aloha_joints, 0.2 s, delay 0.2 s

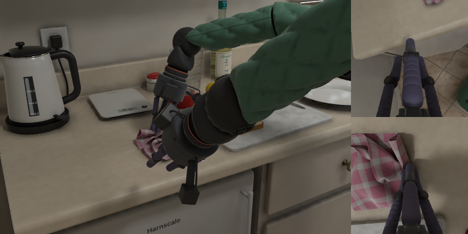R joints 15 58 25 19 2 62 -94, 776 -304 23, 29 29 -91, 93 -29 21, 5. L joints -11 11 61 65 48 5 -79, 657 -26 101, 59 -44 -67, -60 -80 0, 32. Torso joints 275. Camera 446 543 443, 28 -88 -39, -95 -30 -2
[-0.194, 0.200, 1.066, 1.139, 0.837, 0.095, -1.383, 0.31, 0.269, 1.013, 0.429, 0.326, 0.044, 1.076, -1.646, 0.05, 0.275]

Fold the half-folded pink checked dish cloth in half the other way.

[-0.194, 0.202, 1.065, 1.139, 0.836, 0.095, -1.383, 0.31, 0.267, 1.059, 0.378, 0.305, 0.043, 1.103, -1.641, 0.18, 0.275]
